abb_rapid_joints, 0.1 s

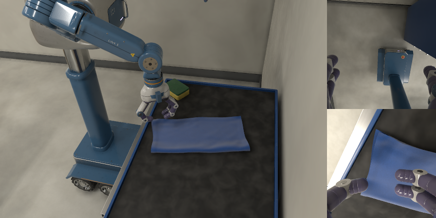R joints 157 49 103 -59 -58 -21, 487 -450 72, 1 -6 -100, 81 58 -3, 36, tips 0 -27 130, 12 26 131, -12 26 131. L joints 159 0 90 0 -69 90, 546 225 246, 0 0 -100, 0 -100 0, 126, tips 0 75 145, 12 -74 147, -12 -74 147. Torso joints 780. Camera 756 -1120 766, -25 70 -67, 96 27 -8
T_ROB_R: MoveAbsJ [156.8,48.7,103.2,-58.7,-57.6,-21.5], vmax, fine, tool0;
T_ROB_R: g_MoveTo 35.8;
T_ROB_R: Set_thumb [0.0,-27.0,129.8];
T_ROB_R: Set_index [11.5,26.0,130.7];
T_ROB_R: Set_middle [-11.5,25.7,130.5];
T_ROB_L: MoveAbsJ [159.4,0.0,89.7,0.0,-68.7,90.0], vmax, fine, tool0;
T_ROB_L: g_MoveTo 126.1;
T_ROB_L: Set_thumb [0.0,75.2,145.4];
T_ROB_L: Set_index [11.5,-74.1,146.5];
T_ROB_L: Set_middle [-11.5,-74.1,146.5];
Set_torso [779.5];

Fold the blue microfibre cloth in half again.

T_ROB_R: MoveAbsJ [155.3,51.1,99.0,-56.3,-59.1,-9.5], vmax, fine, tool0;
T_ROB_R: g_MoveTo 35.6;
T_ROB_R: Set_thumb [0.0,-27.2,129.8];
T_ROB_R: Set_index [11.5,26.1,130.6];
T_ROB_R: Set_middle [-11.5,25.8,130.5];
